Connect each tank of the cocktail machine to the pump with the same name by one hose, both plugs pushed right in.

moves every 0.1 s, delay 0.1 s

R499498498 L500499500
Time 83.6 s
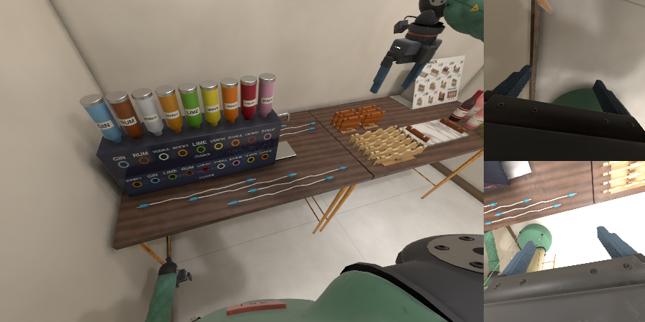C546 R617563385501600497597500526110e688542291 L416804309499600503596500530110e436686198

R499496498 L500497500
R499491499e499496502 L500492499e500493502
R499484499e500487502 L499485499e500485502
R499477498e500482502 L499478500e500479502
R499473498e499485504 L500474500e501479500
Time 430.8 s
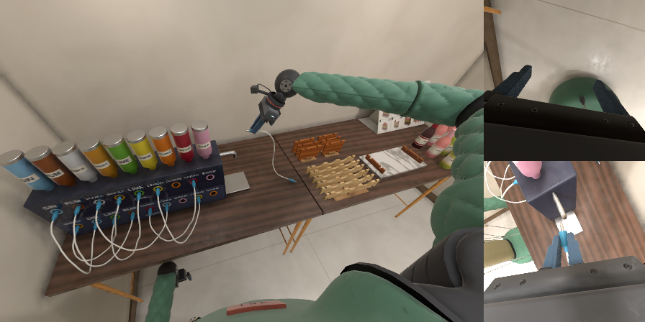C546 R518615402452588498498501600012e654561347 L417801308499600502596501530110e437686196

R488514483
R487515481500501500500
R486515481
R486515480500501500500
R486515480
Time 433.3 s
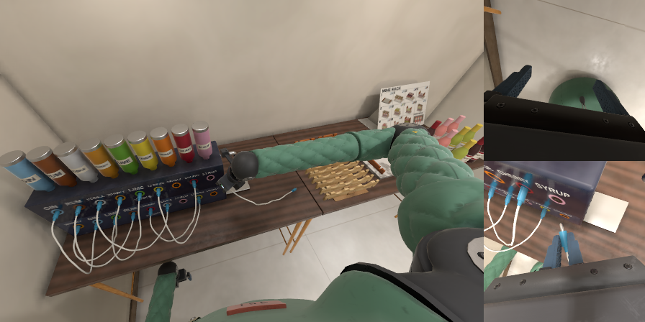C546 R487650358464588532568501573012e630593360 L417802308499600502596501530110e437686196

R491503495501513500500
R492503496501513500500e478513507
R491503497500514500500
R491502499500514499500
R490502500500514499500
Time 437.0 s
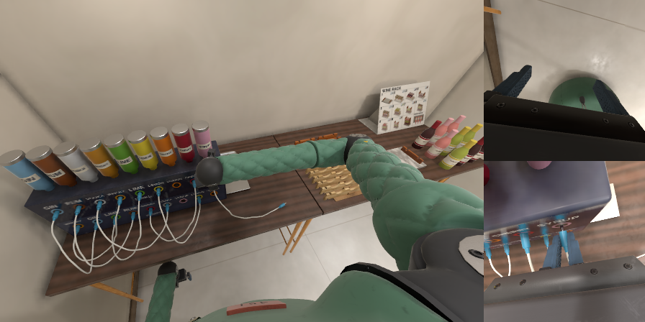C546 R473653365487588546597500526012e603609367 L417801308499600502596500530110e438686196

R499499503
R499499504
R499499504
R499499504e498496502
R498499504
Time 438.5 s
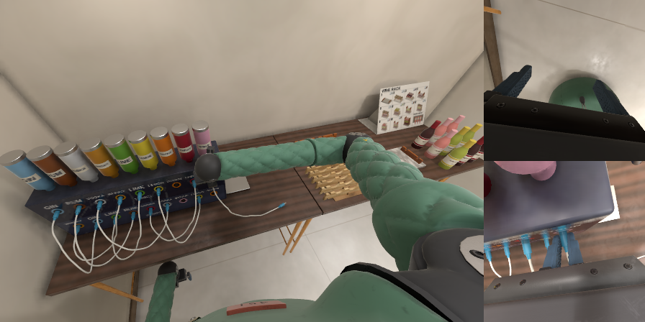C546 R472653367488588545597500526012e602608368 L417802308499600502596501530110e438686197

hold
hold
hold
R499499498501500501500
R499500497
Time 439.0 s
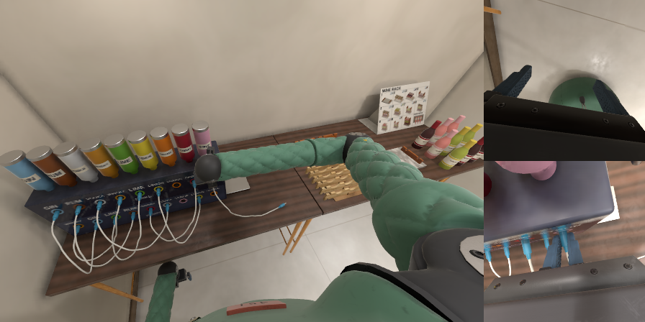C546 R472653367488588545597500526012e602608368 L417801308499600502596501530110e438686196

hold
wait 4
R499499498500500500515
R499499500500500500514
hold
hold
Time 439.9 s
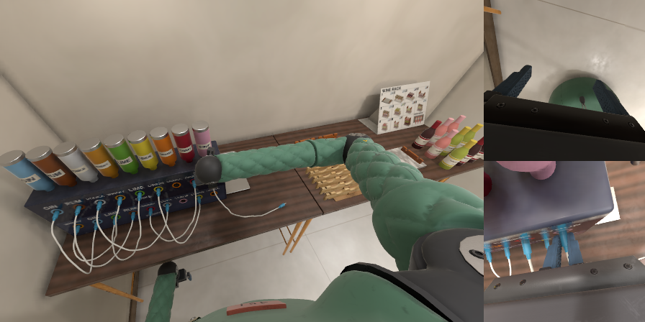C546 R472653367487587547597500526013e602608367 L417801308499600502596501530110e438686196

hold
hold
hold
hold
R501488493
R502477487
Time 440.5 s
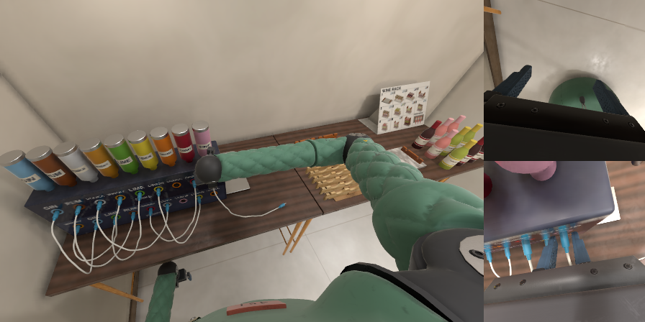C546 R472653367487588547597500526026e602608367 L417801308499600502596500530110e438686196

R504472484e498490505
R506475484500502500500
R513485488501507500500
R523494494502513500500
R535499499502516500500e521502491
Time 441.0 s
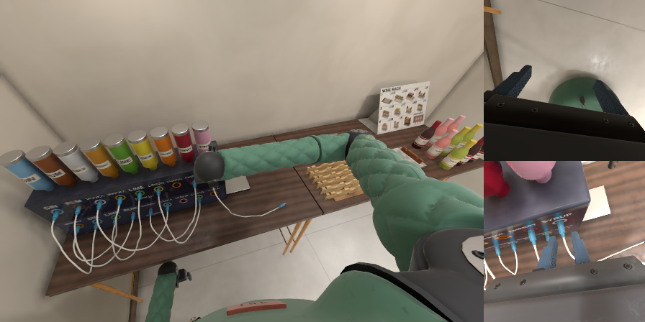C546 R477642360490587548598501519026e602605368 L417801308499600502596500530110e438686196

R545501502502516500504
R550502505503516500500
R550503507503516500500e539497483
R546503506502516500497
R543504505501516500500
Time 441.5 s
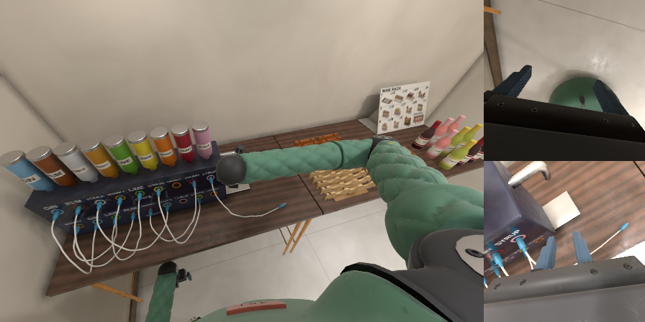C546 R499644363504585553599501490030e618606361 L417802308499600502596501530110e438686196

R540507503500516500500e529498484
R540511502499517500500
R539515501499517500500
R539519502499517500500e526500480
R536521502499516500500
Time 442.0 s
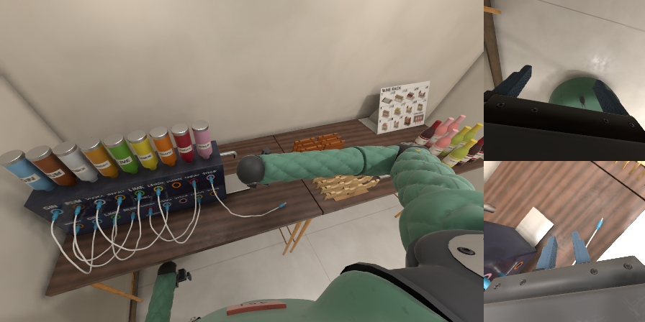C546 R520650365519586548592502460027e635605351 L417801308499600502596500530110e438686196

R535523502499516500500
R532524501499517500500
R529525499499517501500e515503485
R524526497499516501500
R520528495499515500500
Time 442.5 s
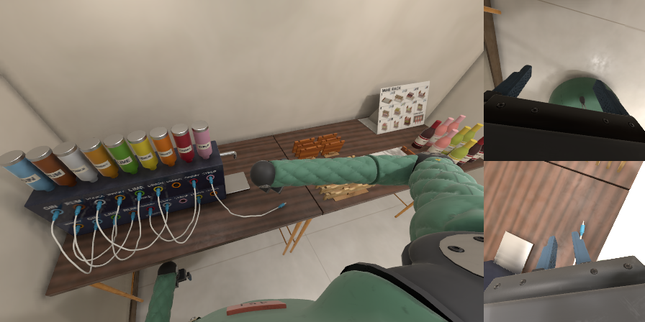C546 R536664367531587538575502434027e645606341 L417801308499600502596501530110e437686196

R516530494499513500500
R513533493500511500500e502510491
R512537493500511500500
R510536493500511501500
R508532494500509501500
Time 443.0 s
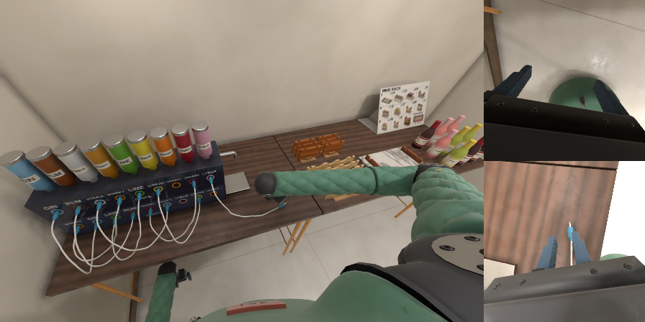C546 R544682365539587529558501419027e647612335 L417802308499600502596501530110e437686196

R504522495500506500500
R501511496500503500500
hold
R499498499
hold
hold
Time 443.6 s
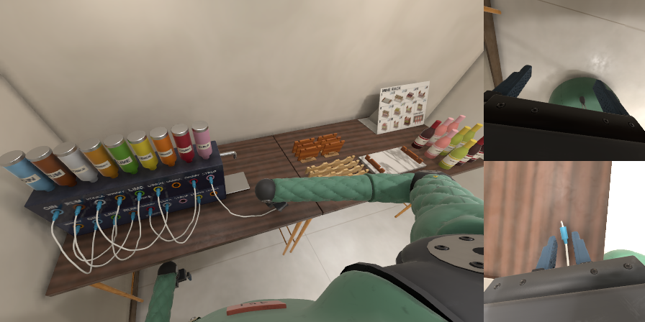C546 R546691364541588526551501414027e647616332 L417802308499600502596501530110e437686196

hold
R500499500
R501501501
R502502501
R503503501
R503503502500501500500e500497502
R502503502
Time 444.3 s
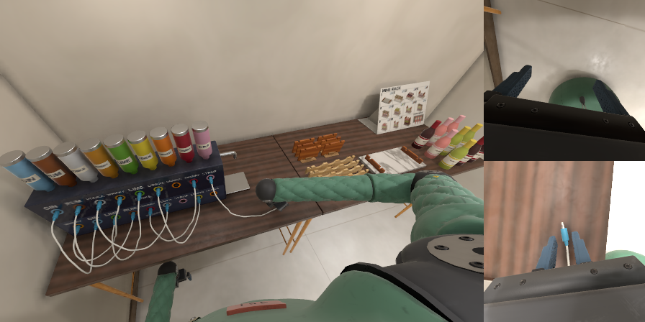C546 R547692365541588526552501414027e648616332 L417802308499600502596501530110e437686196

R502503502
R502504501
R501504501
R501503501
R501504500500501500500
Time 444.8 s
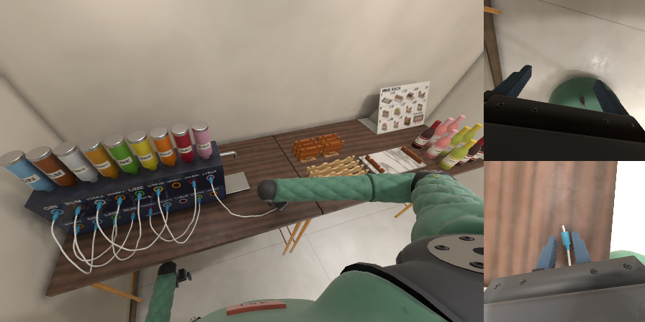C546 R548695366541588525551501414027e648616332 L417802308499600502596501530110e437686196

R500504499
R499504499
R500504499
R500504499
R499504499
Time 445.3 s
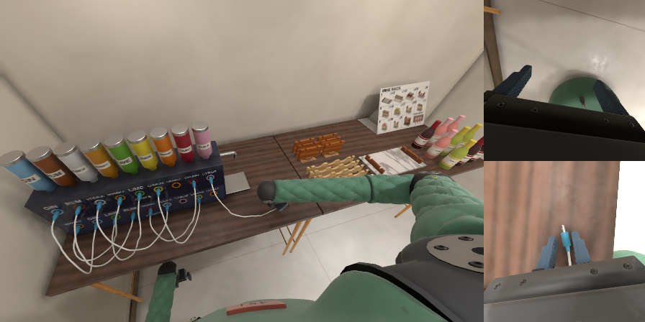C546 R548698367541588525550501413027e647617331 L417802308499600502596501530110e437686196

R499504499
R499505498
R499503498
hold
R500498499
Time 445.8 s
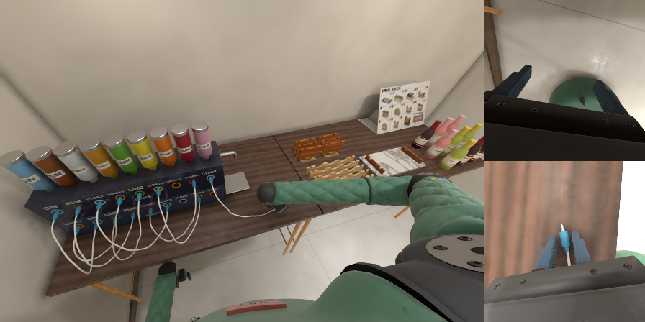C546 R548701367541588525550501413027e647618331 L417802308499600502596501530110e437686196

hold
hold
R499499499
hold
hold
R500498499500500500473
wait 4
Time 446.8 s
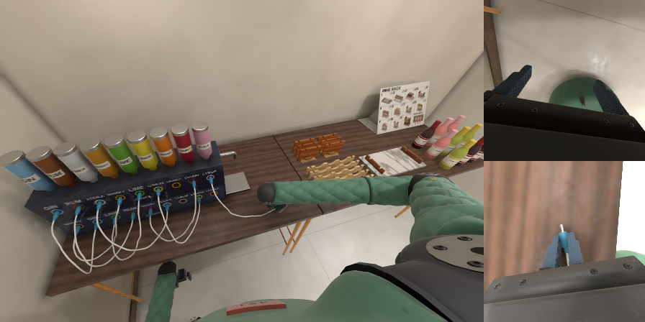C546 R548700367541588525550501413013e647618331 L417802308499600502596501530110e437686196

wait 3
R498489498500499500500
R496479498500498500500
R492470497500497500500
R489466497500496500500
R486465497501493500500e497491510
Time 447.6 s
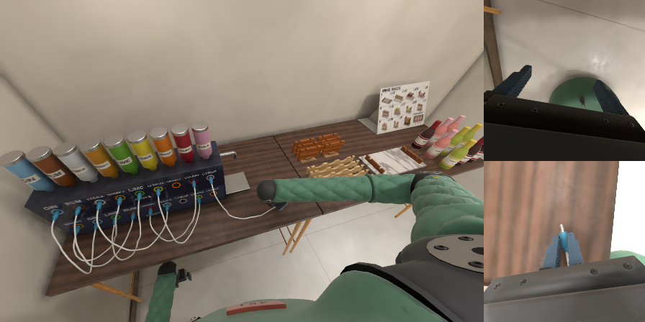C546 R547693366540588526552501415013e648616332 L417802308499600502596501530110e437686196

R484466498501489499500
R481467498501487499500
R478467499500486499500
R475468499501485499500e489493516
R474470500501485499500
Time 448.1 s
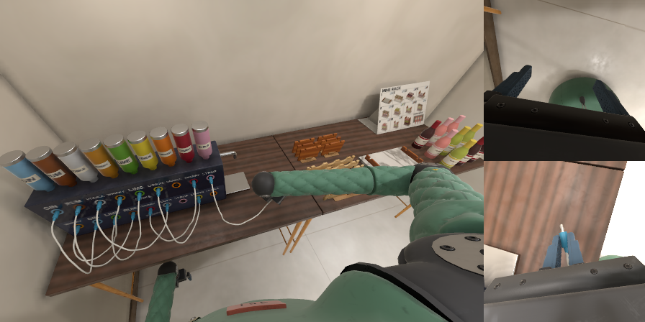C546 R538676365535587534568501427013e645612337 L417802308499600502596501530110e437686196

R474470500501486499500
R472471499501486499500
R471473497501485499500
R471474496501485500500e484493517
R471476494501486500500
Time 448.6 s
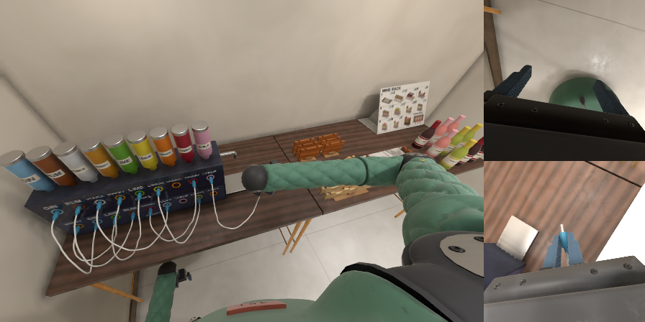C546 R525661364525586544586501448013e638610345 L417801308499600502596501530110e437686196

R470477492500486500500
R469477492500486500500
R468476492501486500500e477495517
R468477491501487500500
R468481491500487500500
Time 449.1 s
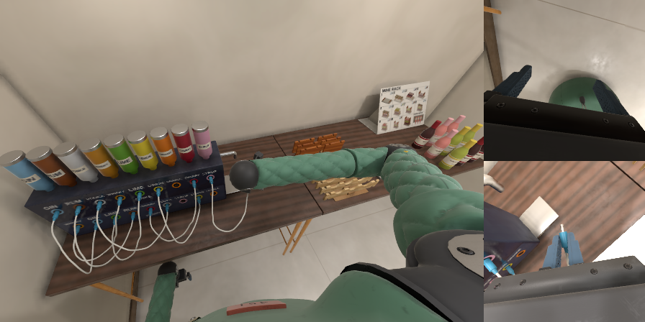C546 R510649360513586550596501473013e627608354 L417802308499600502596501530110e437686196

R466485490500486500500
R465489489501487500500e473499516
R464492490500488500500
R464495491499490500500
R465497492499492500500
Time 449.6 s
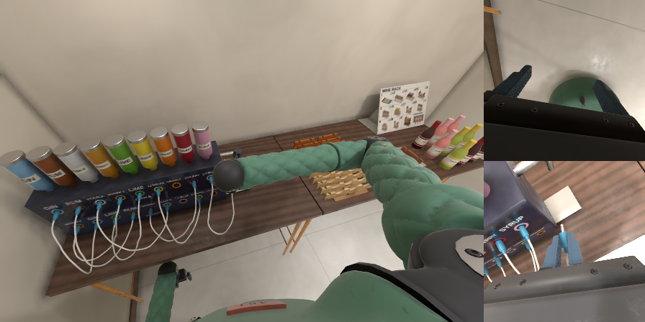C546 R493642356501585552600501497013e613608363 L417802308499600502596501530110e438686196

R464498491499492500500e467503512
R464498490499492500500
R463497489499493500500
R462497489499493500500e465503508
R462498490499492500500
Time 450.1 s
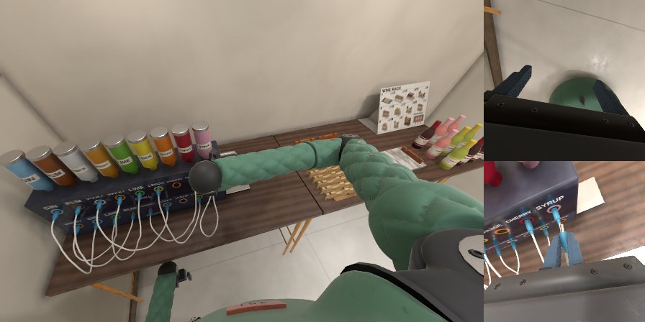C546 R474641351494587550599501511013e595610368 L417801308499600502596501530110e438686196

R462499492499493501500
R462502492499495501500e464504505
R461505495499496500500
R461508497500496500500
R467510498499496500500
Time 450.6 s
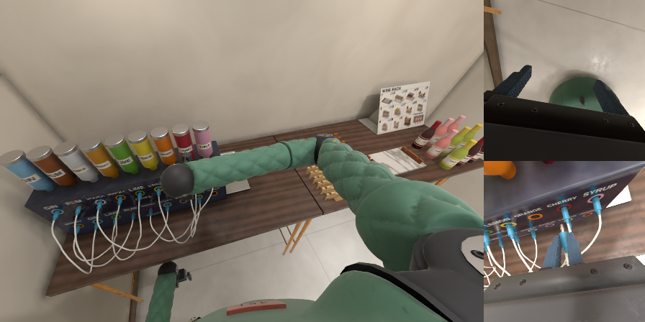C546 R455642348489587547598501522013e575612372 L417802308499600502596500530110e438686196

R474513499499497500500e480504499
R482520502500498501500
R489526503
R495527503500499500500
R498519502
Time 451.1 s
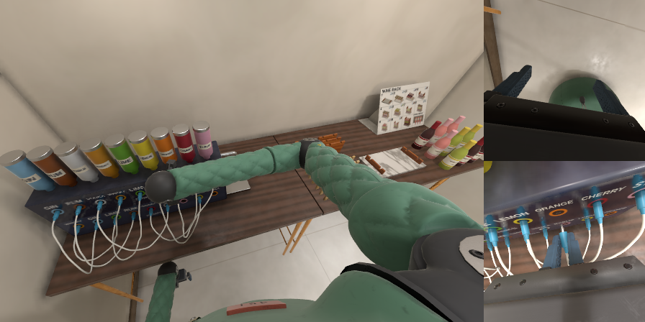C546 R442653349487588546597501526013e566617370 L418802308499600502596500530110e439686196

R500511501e502502499
hold
R501499499
hold
hold
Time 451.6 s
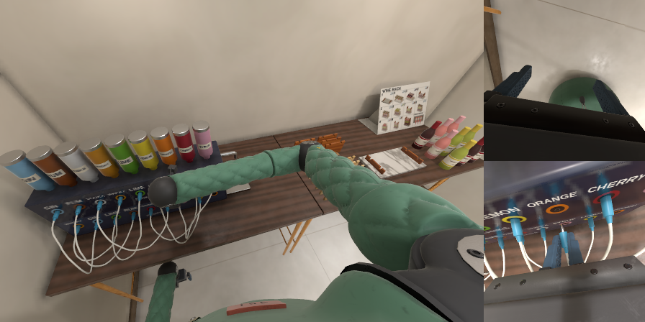C546 R441658350486588546596501527013e566618369 L418802308499600502596500530110e438686196

hold
hold
R502498500
hold
hold
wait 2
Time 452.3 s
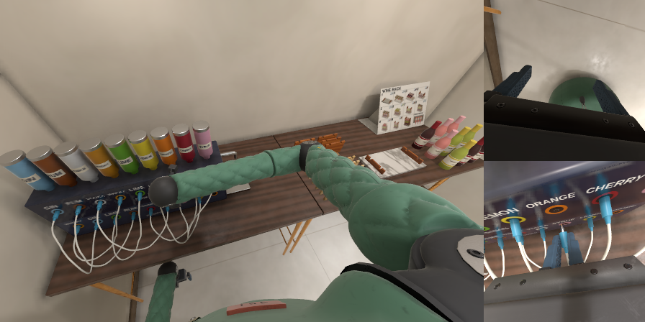C546 R442658350486588546596501527013e567618369 L418802308499600502596500530110e438686196

R500503499
R500507500
R500512501
R500514502
R500515501
R499514501e501503498
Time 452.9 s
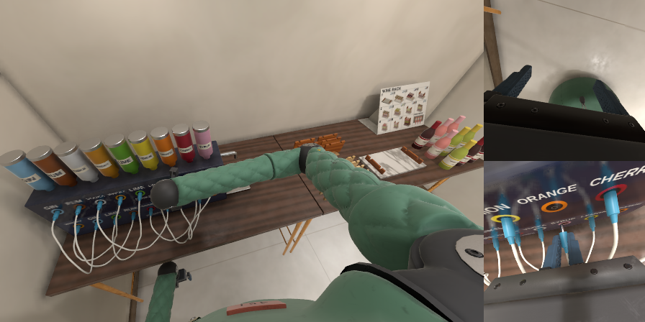C546 R441663351487588546596501527013e567620368 L418802308499600502596500530110e438686196

R500515501
R500516500
R500516499
R500515499
R501515500
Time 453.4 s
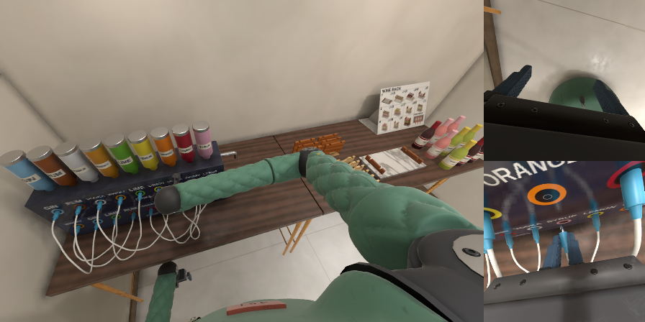C546 R441672351487588546596501527013e567624366 L418802308499600502596500530110e438686196

R501515500e501504498
R501515500
R500514500
R500512499
R500508499
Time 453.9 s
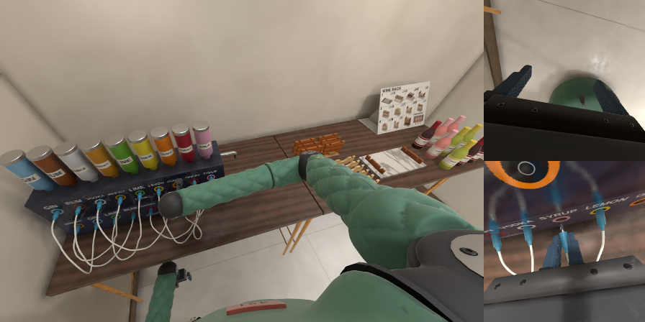C546 R441681352487588546596501527013e568626364 L418801308499600502596500530110e438686196

R501503499
hold
hold
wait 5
R501499501
R501499502
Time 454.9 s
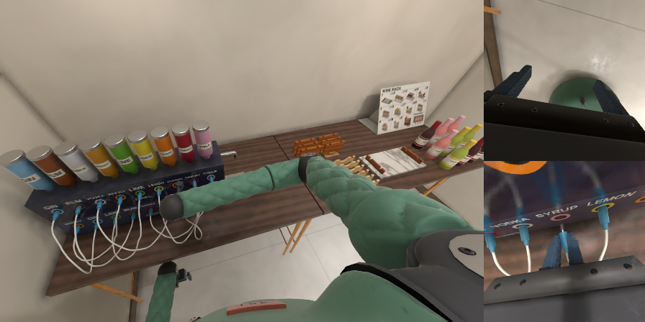C546 R441683352486588546596501527013e568628363 L418801308499600502596500530110e438686196

R500499502
R500499502501501500500
R499499502
R499499502
R499498503
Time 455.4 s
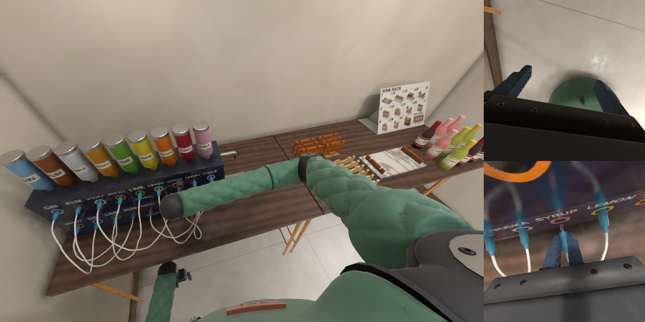C546 R440684353487588546597501526013e568628363 L418801308499600502596500530110e438686196

R499498503e500495502
R499498503
R499498503
R500499503
R499499504
